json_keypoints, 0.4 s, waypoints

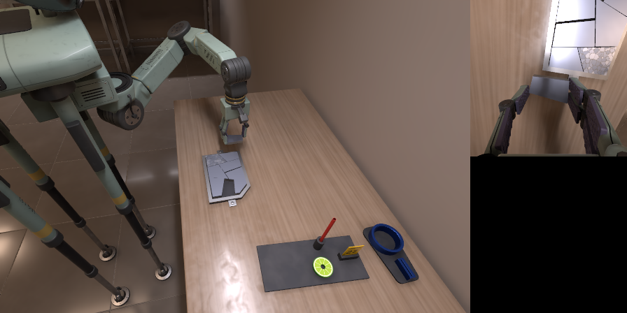R 539 -225 75, 1 1 -100, -98 20 -1, 63. Base. Camera 181 -772 650, 38 57 -72, 84 -54 2
{"arm": {"points": [538.4, -225.7, 194.8, 579.7, -233.2, 75.0, 498.8, -216.6, 74.6]}, "base": [0.0, 0.0, 0.000]}

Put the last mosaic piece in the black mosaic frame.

{"arm": {"points": [496.1, -285.8, 194.9, 534.7, -272.7, 75.2, 459.5, -298.5, 74.5]}, "base": [-0.2, 0.5, 0.000]}
